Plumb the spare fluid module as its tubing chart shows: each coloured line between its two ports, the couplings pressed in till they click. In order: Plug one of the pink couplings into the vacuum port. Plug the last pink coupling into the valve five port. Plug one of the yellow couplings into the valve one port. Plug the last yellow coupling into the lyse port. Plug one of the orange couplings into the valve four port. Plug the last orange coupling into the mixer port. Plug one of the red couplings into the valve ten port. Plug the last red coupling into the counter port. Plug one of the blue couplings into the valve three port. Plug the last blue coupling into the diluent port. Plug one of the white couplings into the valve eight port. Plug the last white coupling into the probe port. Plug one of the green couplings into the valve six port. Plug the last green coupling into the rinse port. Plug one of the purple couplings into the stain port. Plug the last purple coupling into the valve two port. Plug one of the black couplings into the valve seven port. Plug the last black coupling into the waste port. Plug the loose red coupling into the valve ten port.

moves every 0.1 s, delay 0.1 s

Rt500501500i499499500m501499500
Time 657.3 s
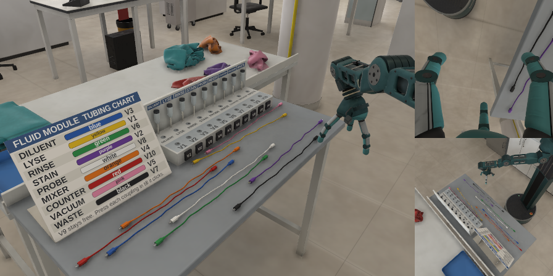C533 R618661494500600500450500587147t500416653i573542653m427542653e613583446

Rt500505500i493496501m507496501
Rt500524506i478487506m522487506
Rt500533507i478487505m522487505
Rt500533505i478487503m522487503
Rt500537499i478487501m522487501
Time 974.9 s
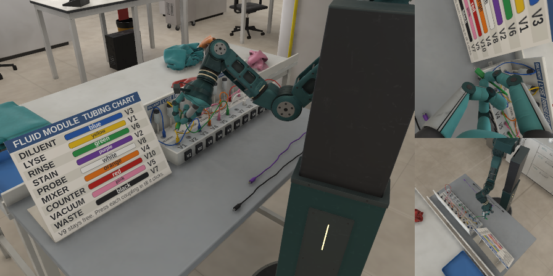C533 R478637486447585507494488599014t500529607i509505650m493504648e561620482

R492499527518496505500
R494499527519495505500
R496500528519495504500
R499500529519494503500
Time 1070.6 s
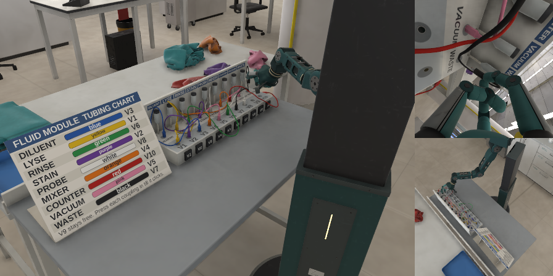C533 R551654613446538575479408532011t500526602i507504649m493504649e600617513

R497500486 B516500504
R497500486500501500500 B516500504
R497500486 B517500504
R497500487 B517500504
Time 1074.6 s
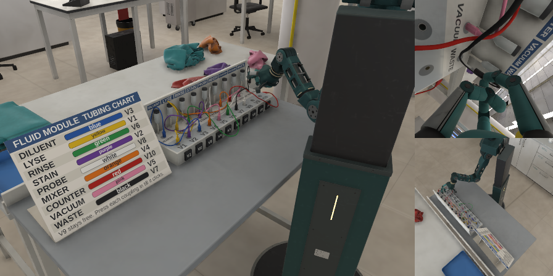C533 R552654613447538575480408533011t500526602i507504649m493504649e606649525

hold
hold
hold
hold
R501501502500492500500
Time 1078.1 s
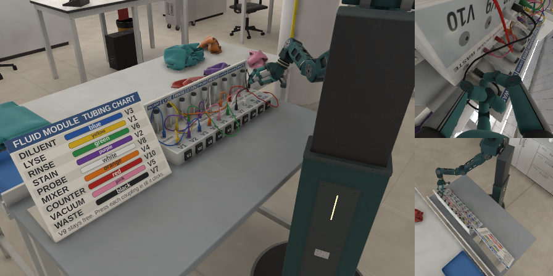C533 R553661617409538484462408496011t500526602i507504649m493504649e609625561

R542487498500501508500
R546499495499502509500
R546506493498502509500
R546507492498502509500
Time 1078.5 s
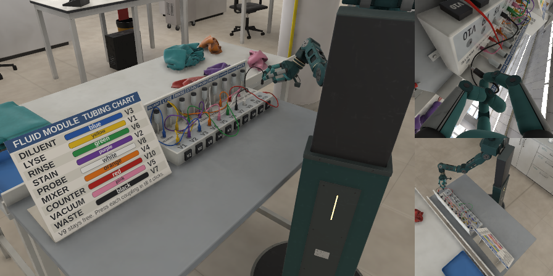C533 R571657616405528486472404497011t500526602i507504649m493504649e619629558

R546509489499504508500
R547511486499505507500
R547511485500506506500
R547510485500506506500
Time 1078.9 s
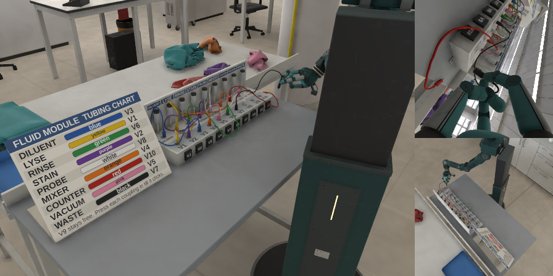C533 R590660611402517491483401500011t500526602i507504649m493504649e630634552

R546511485500506505500
R546511485499506505500
R544509484499507504500
R542508482500507502500
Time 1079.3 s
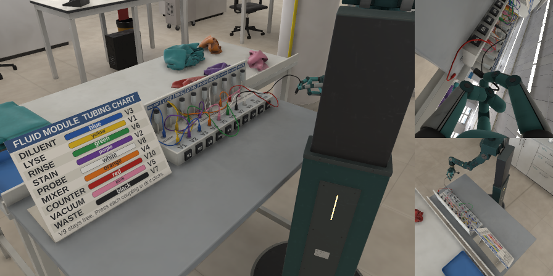C533 R610665605400509501491400502011t500526602i507504649m493504649e640638545

R539507482501507501500
R540507481500507501500
R540506482500506501500
R540507482500506501500
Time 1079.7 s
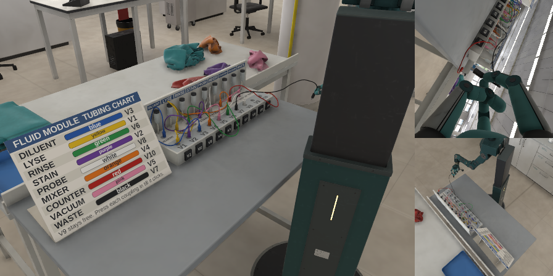C533 R627668597401507511493400502011t500526603i507504649m493504649e646641537

R539507482500507501500
R536507484500506501500
R519505497499502497500
R500503513499498494500
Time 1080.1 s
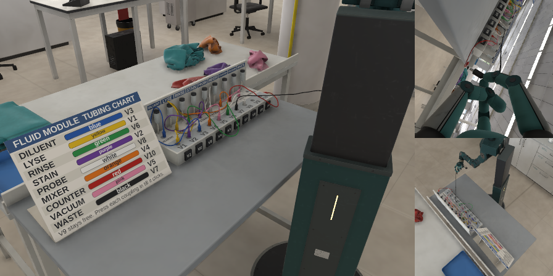C533 R643671591402506520495400503011t500526602i507504649m493504649e653641532

R489503522499495492500
R486503522498495491500
R483501520498495491500
R479500518499495491500
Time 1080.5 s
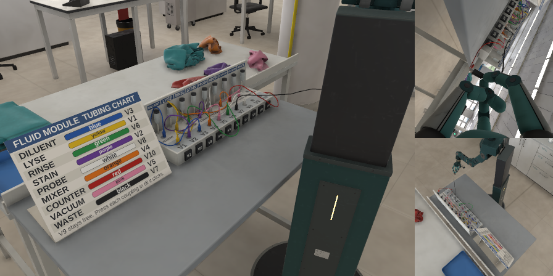C533 R639672599403518514483402504011t500526602i507504649m493504649e653637538

R476499517499495490500
R476499516499496491500
R485500511500498494500
R495500504
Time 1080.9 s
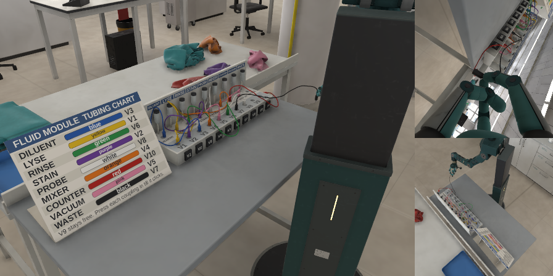C533 R629672606405530507470405504011t500526603i507504649m493504649e648636544

hold
hold
hold
hold
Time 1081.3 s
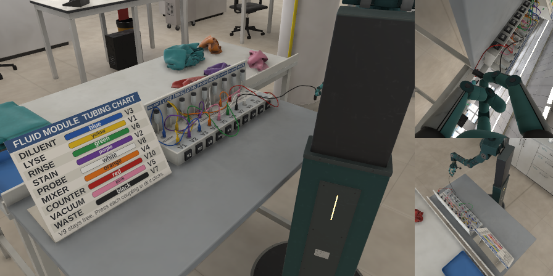C533 R629672606405531507469405504011t500526602i507504649m493504649e647636544

R499499499504500497500
R499499498508500495500
R500499496511500497500
R502500496511500501500
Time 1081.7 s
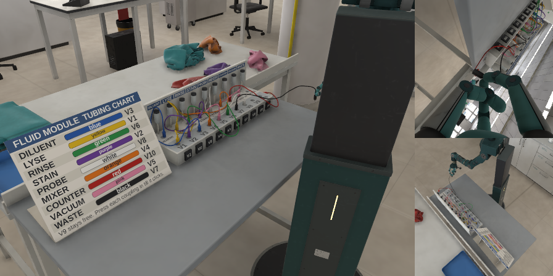C533 R629672605407535509465407497011t500526602i507504649m493504649e646638542

R503500496511500503500
R502501498512500504500
R497502499513499504500
R492502499514498504500
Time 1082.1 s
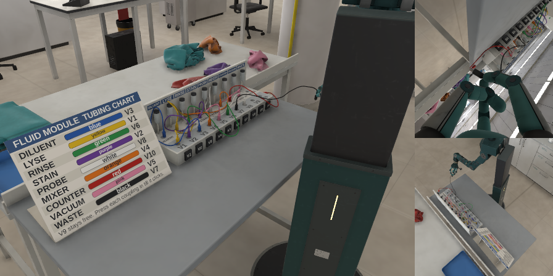C533 R630672604405529515468407480011t500526603i507504649m493504649e645642536

R488502500515498504500
R486502501514498504500
R475500506509497502500
R463496511504496499500
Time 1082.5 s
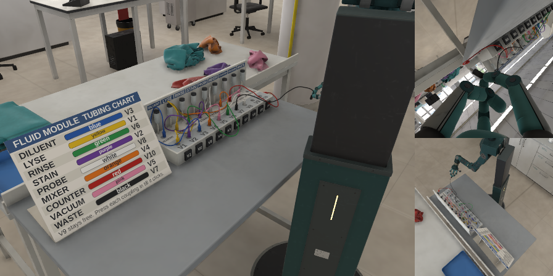C533 R624673605404521516474412461011t500526602i507504649m493504649e642645532

R455493513501495498500
R454493513500495497500
R455491514498496497500
R456489515496497497500
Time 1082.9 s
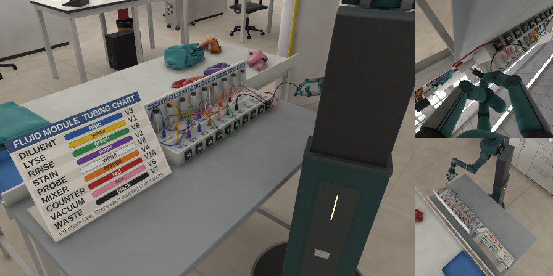C533 R606670610403524509474413458011t500526602i507504649m493504649e636645534

R456488515494497497500
R455487515493497496500
R457484512492497496500
R460481508490498496500
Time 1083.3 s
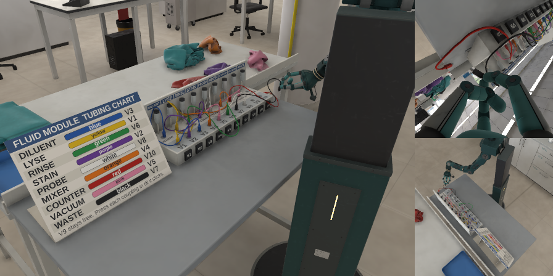C533 R587665616404529503472411465011t500526602i507504649m493504649e629642542

R461480506489498495500
R462480505489498495500
R465485502489497496500
R468491498490497497500
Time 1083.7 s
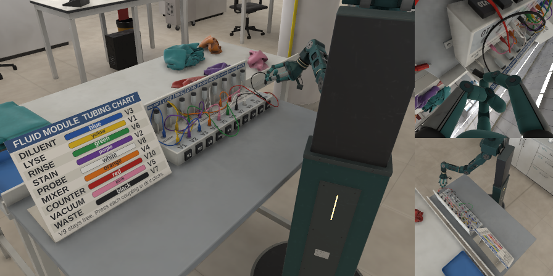C533 R570657618407535495466408478011t500526602i507504649m493504649e621635552

R469494496490498497500
R469497496490498496500
R473510498491498497500
R478521500493499498500
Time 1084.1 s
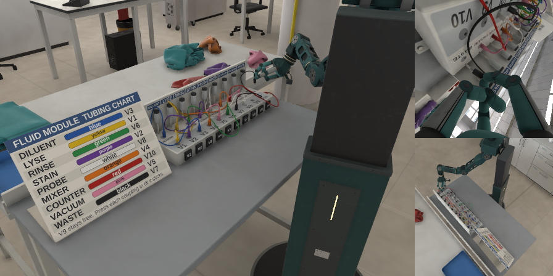C533 R557655617409538486463408490011t500526603i507504649m493504649e613629558

R488518501
R496507501
hold
hold
